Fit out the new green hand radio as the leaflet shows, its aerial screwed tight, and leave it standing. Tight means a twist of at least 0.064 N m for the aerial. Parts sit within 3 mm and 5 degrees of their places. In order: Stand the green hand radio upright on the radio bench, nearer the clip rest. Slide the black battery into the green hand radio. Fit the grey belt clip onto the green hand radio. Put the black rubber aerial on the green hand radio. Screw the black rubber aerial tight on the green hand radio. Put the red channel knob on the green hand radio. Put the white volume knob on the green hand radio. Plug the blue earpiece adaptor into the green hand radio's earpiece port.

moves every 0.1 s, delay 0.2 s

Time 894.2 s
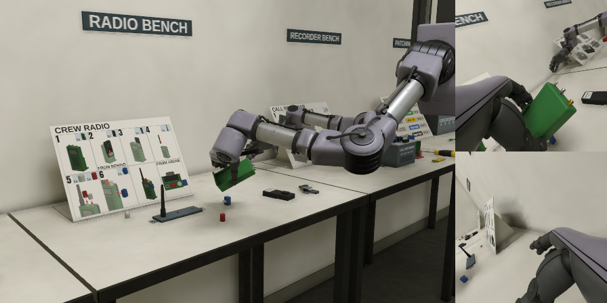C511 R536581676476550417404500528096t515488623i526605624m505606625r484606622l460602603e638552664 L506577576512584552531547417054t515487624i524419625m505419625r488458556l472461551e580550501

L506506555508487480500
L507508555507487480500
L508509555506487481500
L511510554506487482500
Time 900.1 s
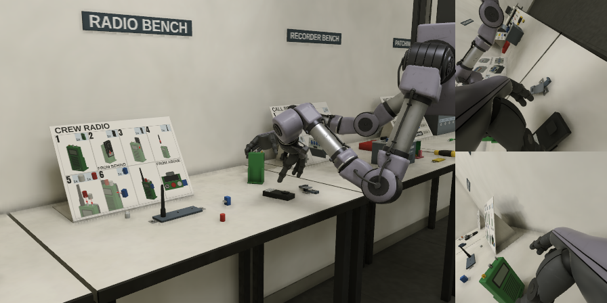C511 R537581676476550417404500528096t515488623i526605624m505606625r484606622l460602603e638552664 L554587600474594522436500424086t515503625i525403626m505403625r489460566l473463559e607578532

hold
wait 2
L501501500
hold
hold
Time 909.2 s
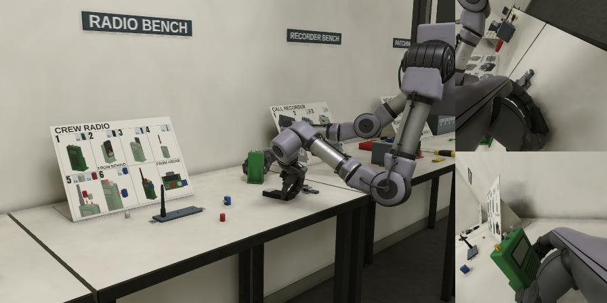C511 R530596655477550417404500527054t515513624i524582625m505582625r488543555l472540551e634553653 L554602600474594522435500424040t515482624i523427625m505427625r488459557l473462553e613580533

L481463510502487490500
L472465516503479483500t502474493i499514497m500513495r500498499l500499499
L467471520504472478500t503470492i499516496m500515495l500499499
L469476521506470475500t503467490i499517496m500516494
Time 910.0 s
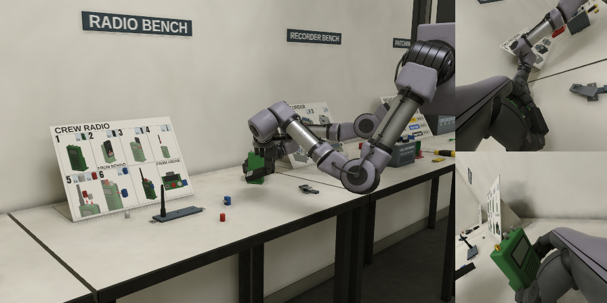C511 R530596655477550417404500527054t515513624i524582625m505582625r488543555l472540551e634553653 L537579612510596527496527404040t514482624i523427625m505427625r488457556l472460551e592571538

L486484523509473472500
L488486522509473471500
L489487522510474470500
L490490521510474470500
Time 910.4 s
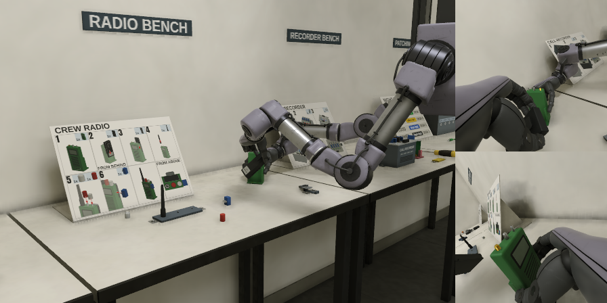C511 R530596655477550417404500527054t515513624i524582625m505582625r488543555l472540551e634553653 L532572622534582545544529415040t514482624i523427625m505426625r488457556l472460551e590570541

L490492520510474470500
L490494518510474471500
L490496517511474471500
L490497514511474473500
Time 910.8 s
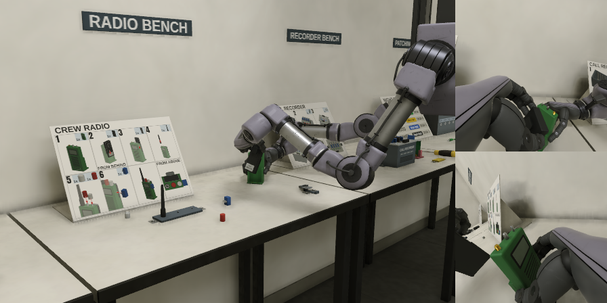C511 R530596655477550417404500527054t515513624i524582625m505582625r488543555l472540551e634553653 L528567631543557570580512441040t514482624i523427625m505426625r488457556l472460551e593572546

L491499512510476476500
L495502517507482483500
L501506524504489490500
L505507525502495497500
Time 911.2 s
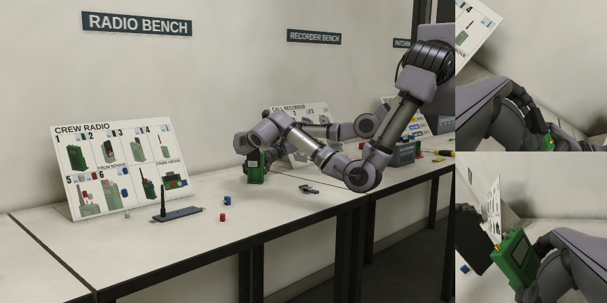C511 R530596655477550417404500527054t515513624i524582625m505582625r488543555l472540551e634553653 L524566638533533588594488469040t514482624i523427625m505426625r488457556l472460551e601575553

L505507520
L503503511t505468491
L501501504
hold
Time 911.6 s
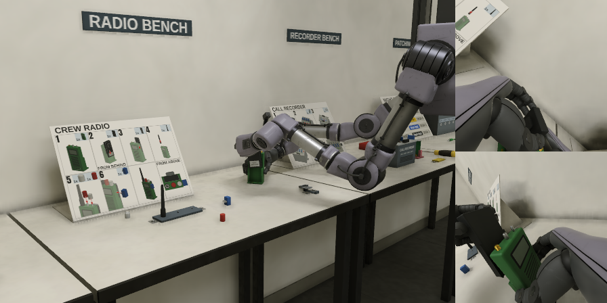C511 R530596655477550417404500527054t515513624i524582625m505582625r488543555l472540551e634553653 L525568646530531590595486473040t514482624i523427625m505427625r488457556l472460551e606575561

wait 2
R500502500
R500504500
R500506500
hold
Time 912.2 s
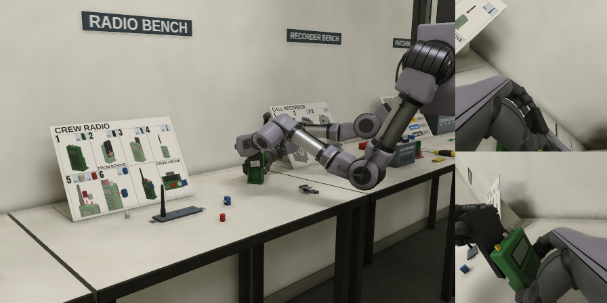C511 R530596655477550417404500527054t516513624i524582625m505582625r488543555l472540551e634553653 L525568646530531590595486473040t515482624i523427625m505427625r488457556l472460551e606575562

hold
hold
hold
R502506499 L499500502500500499500
Rt500534492i499483498 L498501504500501499500
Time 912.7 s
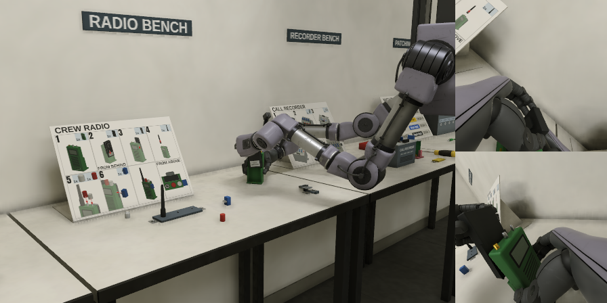C511 R530596656476550417404499527054t517513625i524582625m505581625r488543555l472540551e634552653 L525568646530531590595487473040t515482624i523427625m505427625r488457556l472460551e606575562

L498502505
R502505499 L499504503500501499500
L499504503
L497503503
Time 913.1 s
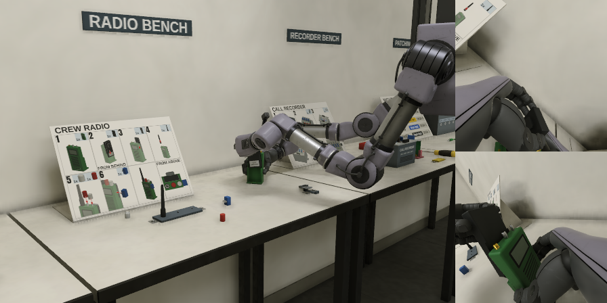C511 R530596656476550417404499527054t517512624i524581625m505581625r488543555l472540551e634552653 L524569648531531590595486472040t515482624i523427625m505427625r488457556l472460551e604574563

L497502502500500501500
L499501500501500502500
L502500499501500502500
L503500499500500503500
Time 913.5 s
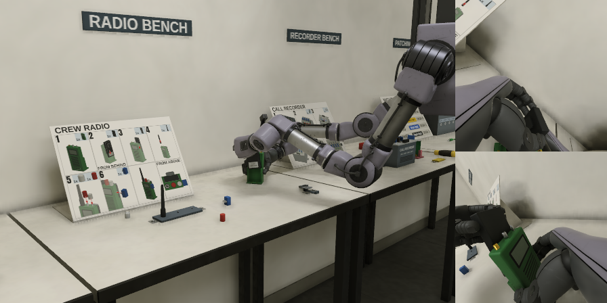C511 R530596656476550417404499527054t517512624i524581625m505581625r488543555l472540551e634552653 L524570649532531590595486472040t515482624i523427625m505427625r488457556l472460551e604574563

L503500500500500503500
Rt499535491 L502500500501500502500
L502500500501500502500
L502501499500500502500
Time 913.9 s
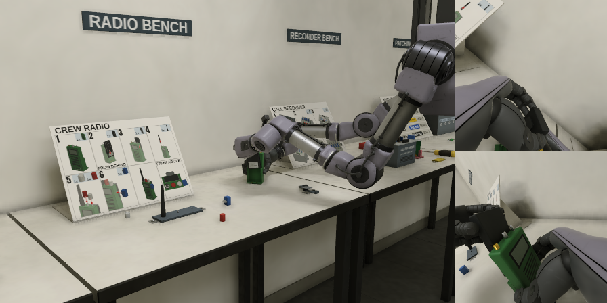C511 R530596656476550417404499527054t517512624i524581625m505581625r488543555l472540551e634552653 L524570649530531590595490471040t516482624i523427625m505427625r488457556l472460551e605574563

L503501499500500503500t502467490m500515495
R502505499500500499500
L502500500501500502500
L502500500501500503500
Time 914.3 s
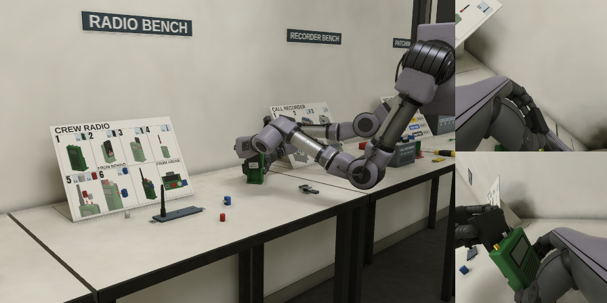C511 R530596656476550417404499527054t516512624i524581625m505581625r488543555l472540551e634552653 L525570648529532590596493471040t515482624i523427625m505427625r488457556l472460551e606575562

L503500500501500503500
L503500499501500503500
L502500499
L502501499500500502500
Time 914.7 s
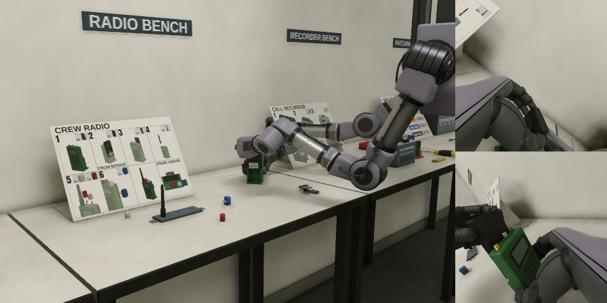C511 R530596656476550417404500527054t516513624i524582625m505581625r488543555l472540551e634552653 L526570648528532590596496471040t515482624i523427625m505427625r488457556l472460551e608576562

L502502500500500502500
L502505500499500502500
L502506500
L501506500
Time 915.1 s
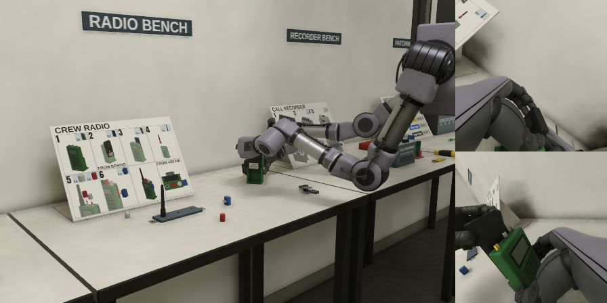C511 R530596656476550417404500527054t516513624i524582625m505581625r488543555l472540551e634552653 L527571648527532591596499471040t515482624i523427625m505427625r488457556l472460551e609576562

L501506500499500500500
Rt499534492i499484498 L500506500
L500506500
L500506500
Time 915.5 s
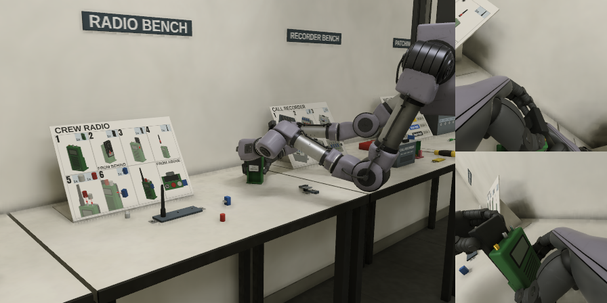C511 R530596656476550417404500527054t516513624i524582625m505581625r488543555l472540551e634552653 L527573648527534590596499471040t514482624i523427625m505427625r488457556l472460551e609576562

L501506500
L501506500
L500507500
L500507500
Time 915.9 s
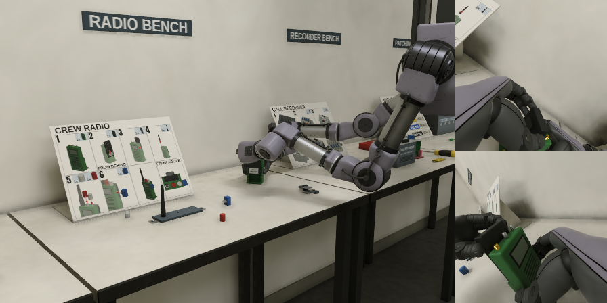C511 R529596656476550417404500527054t516513624i524582625m505581625r488543555l472540551e634552653 L527576648527534590596499471040t514482624i523427625m505427625r488457556l472460551e610576562

L501506500
L501506499
L500506500
L500507500
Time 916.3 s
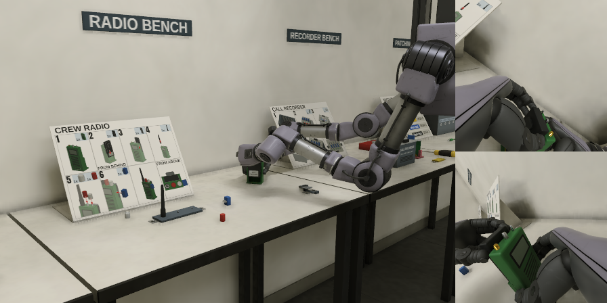C511 R529596656476550417404500527054t516513624i524582625m505581625r488543555l472540551e634552653 L527578648527534590596499471040t514482624i523427625m505427625r488457556l472460551e610577561

L501506500
L501507500
L500506500t505467490
L500506500
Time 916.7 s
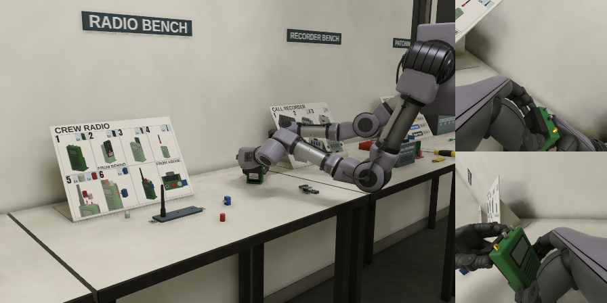C511 R529596656476550417404500527054t516513624i524582625m505581625r488543555l472540551e634552653 L527581648527534590596499471040t514482624i523427625m505427625r488457556l472460551e610577561

L501506500
L501506500
L501506500
L501506500
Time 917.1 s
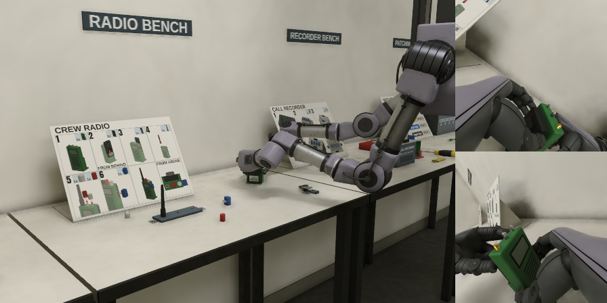C511 R529596656476550417404500527054t515512624i524582625m505581625r488543555l472540551e634552653 L527583648527534590596499471040t515482624i523427625m505427625r488457556l472460551e610577560

R503506499
hold
L501500500
R503505499
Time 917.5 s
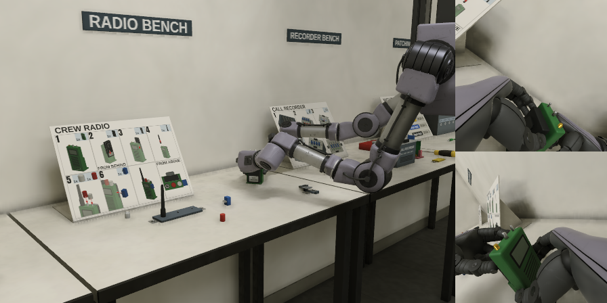C511 R529596656476550417404500527054t515513624i524582625m505581625r488543555l472540551e634552653 L527583648527534590596500471040t516482624i523427625m505427625r488457556l472460551e610577560

Rt498534492i500484498
hold
L501501500
hold
Lt501481496i499509498m500508498
Lt500498500i500501500m500501500
Lt500501500i500499500m500499500
hold
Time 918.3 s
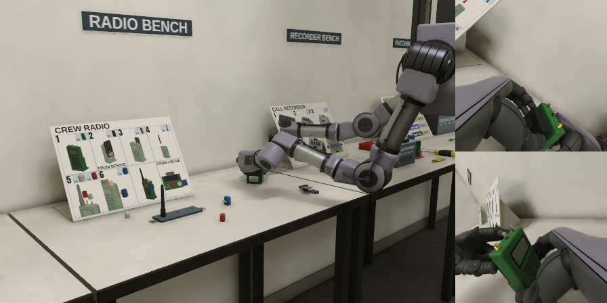C511 R529596656476550417404500527054t515513624i524582625m505581625r488543555l472540551e634552653 L527583648527534590596500471043t515484625i523426625m505426625r488457556l472460551e610577560

L500499496i500499500m500499500
L498495489t500500499i500499500m500499500
L496493477499502501500t500504500i500496500m500496500
L497495463496505504500t500507500i501492500m500492500r500502504l500501504
R502503499 L503500453492511508500t500508500i501490500m500490500r500503506
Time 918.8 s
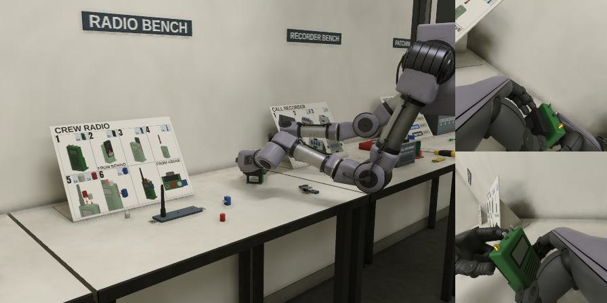C511 R530596656476550417404500527054t515513624i524582625m505581625r488543555l472540551e634552653 L526582646527534590596499471045t515484624i523424625m505424625r488457556l472460551e609577556

R501498500500501500500 L515507448489520510500t500507500i501492500m500492500r500503507l500501505
R496492502500504500500 L524509447488527510500t500504500r500501506l500501504
R488488505501508501500 L531507447489532506500r500500504l500501504
R482486507501510501500t505534492i500484498 L532503447491534503500l500501503
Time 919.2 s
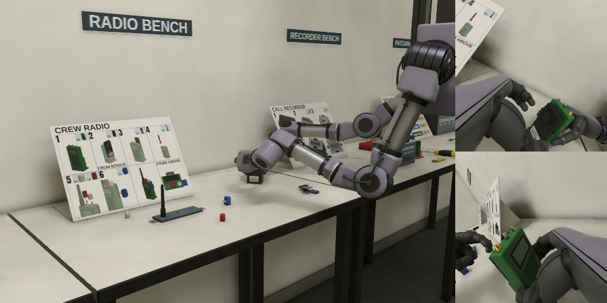C511 R530595656476550417404500528054t512513624i524581625m505582625r488543555l472540551e634553652 L530584626540548578588505452065t515493624i524414625m505414625r489460562l473461556e602576534

R483489507500509501500 L529501444494536502500r500500501
R488492504500506501500t508533492i500484498m500481495 L525503442495537505500t500499500
L517508442496536510500
R499498501t508534492i499484498 L510514444496533514500
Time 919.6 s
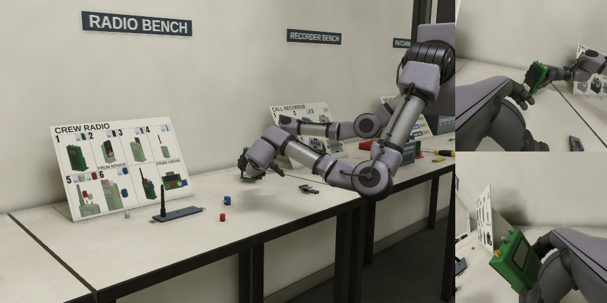C511 R523591658465550421408499540054t510513624i524581625m505583625r488543555l472540551e633552650 L543586602566559546556502417067t515494624i524413625m505413625r489460566l473462559e592567515

L503519450497529516500
L499520461497523515500
L498516475498516511500
L498511485499510507500
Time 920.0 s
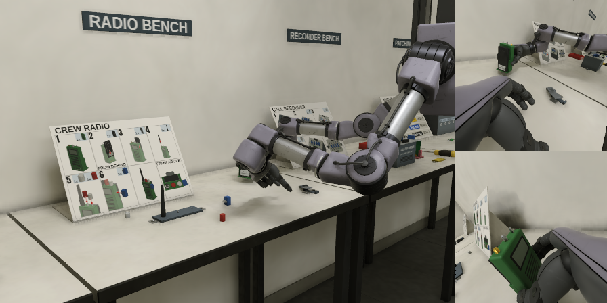C511 R522590658464550421409499541054t513513624i524581626m505582625r488543555l472540551e633552650 L547592580565574514516505401066t515494624i524413625m505413625r489460566l473462559e588562510

L499505494499505504500
hold
hold
hold
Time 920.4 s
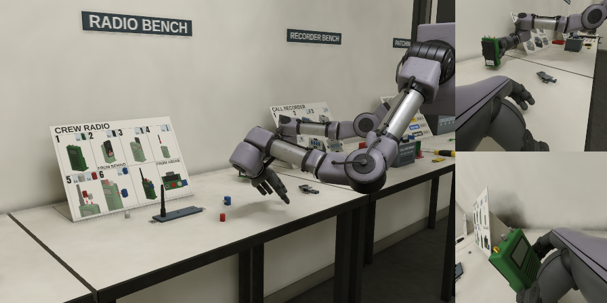C511 R522590658464550421409499541054t513513624i524581626m505582625r488543555l472540551e633552650 L546596574559580505503504400066t515494624i524413625m505413625r489460566l473462559e588562510

hold
Rt506534492i499484498m499482496
hold
L500500501
hold
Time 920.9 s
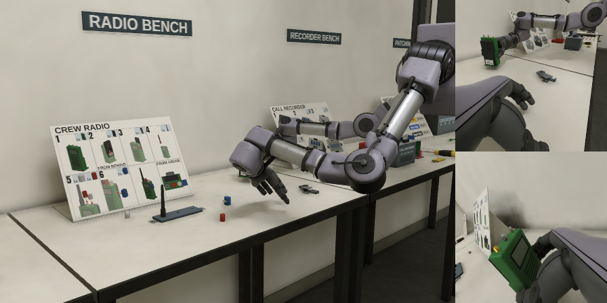C511 R522590658464550421409499541054t515513624i524581626m505582625r488543555l472540551e633552650 L546596574559580505503503400066t515494624i524413625m505413625r489460566l473462559e588562510

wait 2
L499500500 B500501499
B499503494
B497506486
B495510477
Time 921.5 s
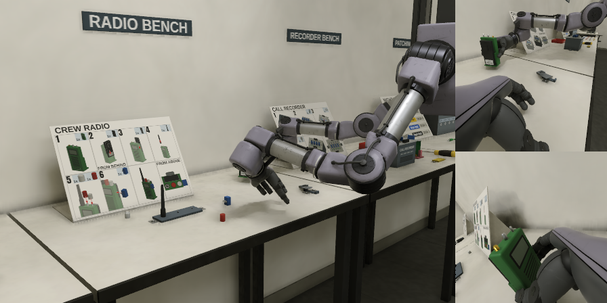C511 R523590659464550422409499541054t515512624i524581626m505581625r488543555l472540551e633552650 L546596574559580504503504400066t515494624i524413625m505413625r489460566l473462559e587562510

B493515468
B491519461
B490522453
B489525446
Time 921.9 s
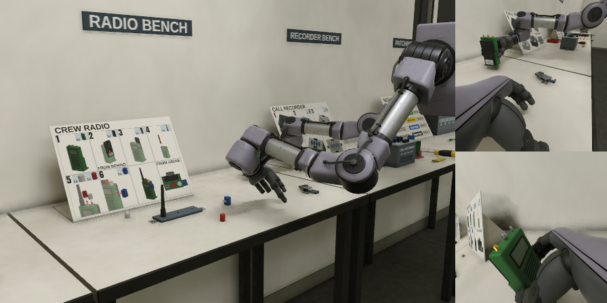C511 R529590665457550425413499549054t515512624i524581626m505581625r488543555l472540551e638552647 L545596579560580499494503400066t515494624i524413625m505413625r489460566l473462559e580562512

B488528441
B487531434
B486534428
B485535425
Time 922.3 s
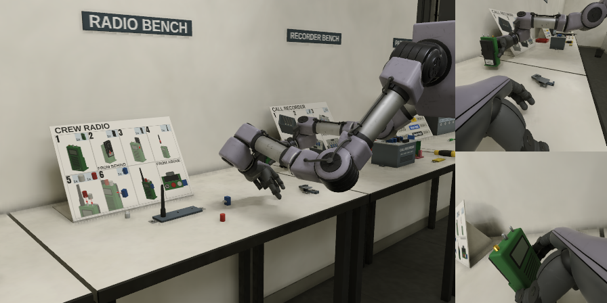C511 R542590677445550433422499563054t515512624i524581626m505581625r488543555l472540551e647552640 L544596589559580489477503403066t515494624i524413625m505413625r489460566l473462559e567562517

B484538419
B484540416
B484541415
B484541413
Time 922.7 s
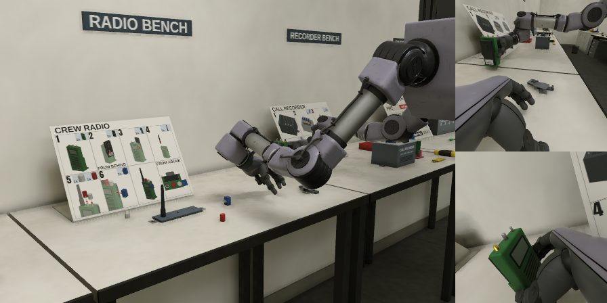C511 R563591687432550447438499579054t515512624i524581626m505581625r488543555l472540551e657552628 L545596602555580476456503410066t515494624i524413625m505413625r489460566l473462559e552562526

B484541412
B484541413
B484541414
B483541414
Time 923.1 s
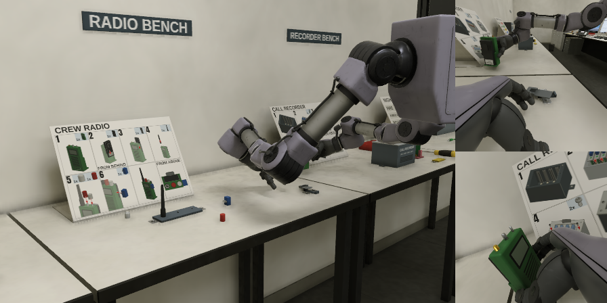C511 R588590694421550466460499592054t515512624i524581626m505581625r488543555l472540551e664552614 L549596615547580463435503424066t515494624i524413625m505413625r489460566l473462559e537562541

B484539418
B485538420
B486535425
B486533428
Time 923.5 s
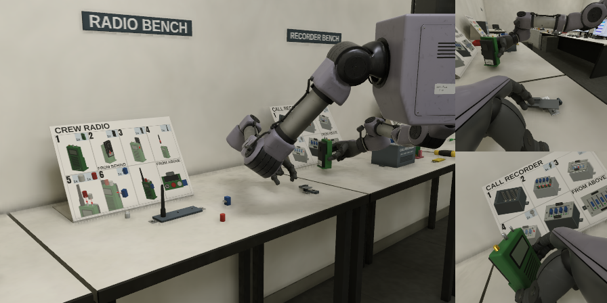C511 R612591694415550486483499598054t515512624i524581626m505581625r488543555l472540551e667552598 L556596627537580453419503441066t515494624i524413625m505413625r489460566l473462559e527562558

B487531434
B488528440
B489525448
B490521454
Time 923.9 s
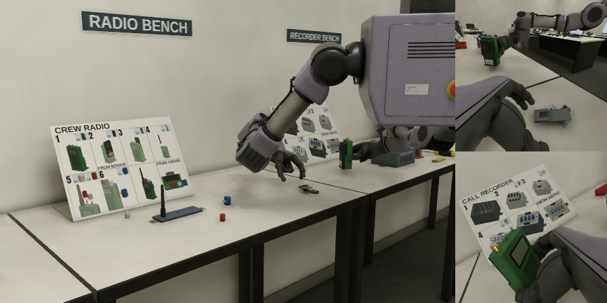C511 R632591690414550502502499600054t515512624i524581626m505581625r488543555l472540551e667552585 L564596635527580447409503458066t515494624i524413625m505413625r489460566l473462559e522562573

B492518461
B494514469
L501500501500500499500 B495511477
B497506486
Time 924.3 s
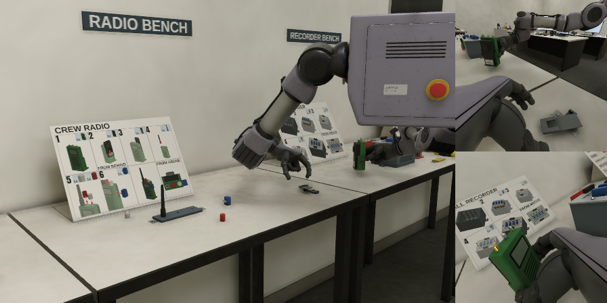C511 R643591686414550512514499599054t515512624i524581626m505581625r488543555l472540551e666552578 L569596639521580444405503469066t515494624i524413625m505413625r489460566l473462559e520562582

L500500500
hold
hold
hold
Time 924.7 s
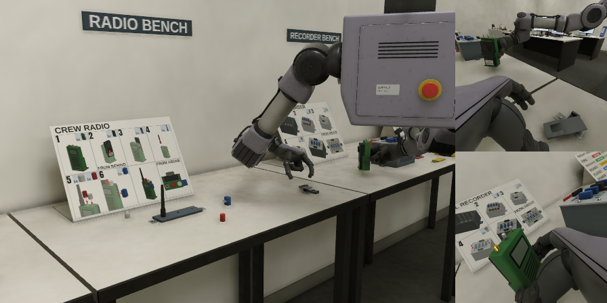C511 R646591685415550514516499599054t515512624i524581626m505581625r488543555l472540551e666552576 L571596640520580444404504471066t515494624i524413625m505413625r489460566l473462559e520562584

hold
hold
hold
Lt500501500i500499500m500501500
Lt500505501i501494501m500511498
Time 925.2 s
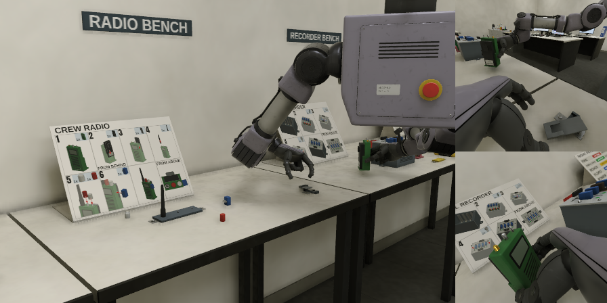C511 R646590685415550514516499599054t515512624i524581626m505581625r488543555l472540551e666552576 L570596640520580444404504471066t515494624i524413625m505413625r489460566l473462559e520562584

Lt500511501i501489501m500534480
Lt500515499i501486499m500539462
Lt500512498i501489498m500527459
Lt500507498
Lm500503490
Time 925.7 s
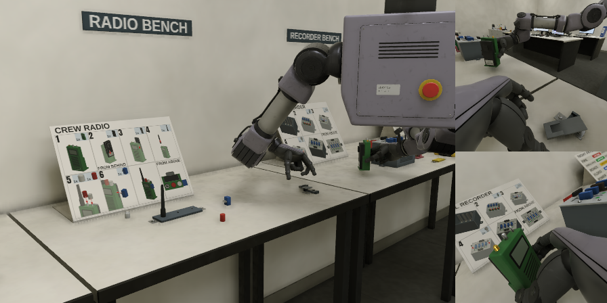C511 R646591685415550514516499599054t515512624i524581626m505581625r488543555l472540551e666552576 L570596640520580444404504471067t515507624i525399626m505452595r489460566l473462559e520562584

Lm500501494
Lm500500495
hold
hold
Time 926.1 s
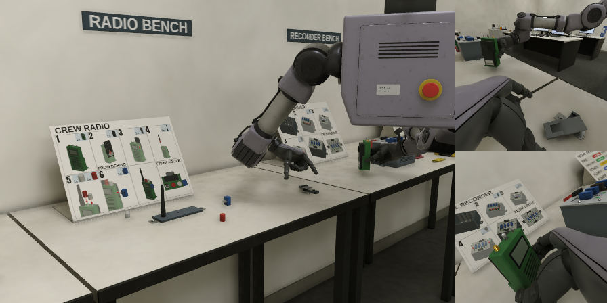C511 R646591685415550514516499599054t515512624i524581626m505581625r488543555l472540551e666552576 L570596640520580444404504471071t515512623i526395624m505457576r489460566l473462559e520562584

L500501498t500494501i499506501
L501503495t500490501i499509501
L501505491t500488501i499511501
L502507488t500489499i499510500
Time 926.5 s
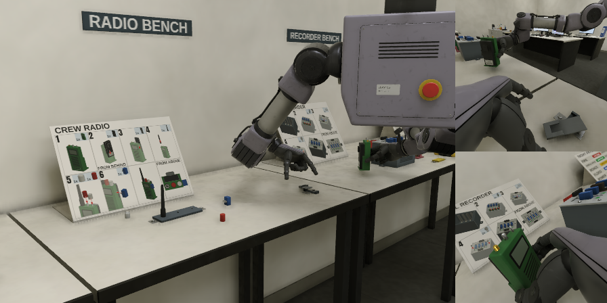C511 R646590685415550514516499599054t515512624i524581626m505581625r488543555l472540551e666552576 L571597639520580444404504471062t515506624i525401625m505457574r489460566l473462559e519562583

L502509486t500489493i499510495
L503511485t500490489i499510490
L502512487501500500500t500490486i499509487
L502514490t500491490i499509489
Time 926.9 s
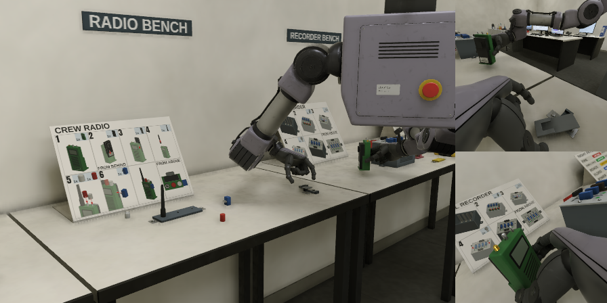C511 R646591685415550514516499599054t515512624i524581626m505581625r488543555l472540551e666552576 L571600634520580444404504471039t515490618i524416620m505457574r489460566l473462559e517563578

L502513494t500496495i500504494
L502511497t500497499i500504498
L501508498t500498500i500501500
L500506499t500495499i500504499m500500499
